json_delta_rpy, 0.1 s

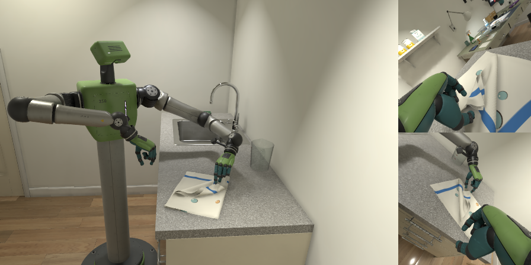R 486 36 154, 0 1 -100, 40 92 1, 13, tips 14 27 125, 15 66 126, 6 44 74, -10 40 66, -21 39 60. L 608 333 48, 19 -28 -94, -52 79 -34, 21, tips 15 -22 124, 15 -72 125, 6 -43 74, -10 -40 66, -21 -39 60. Camera 1493 -336 701, -79 50 -36, 52 86 4

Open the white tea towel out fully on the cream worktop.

{"left": {"position": {"x": 0.8, "y": -0.9, "z": -4.9}}}
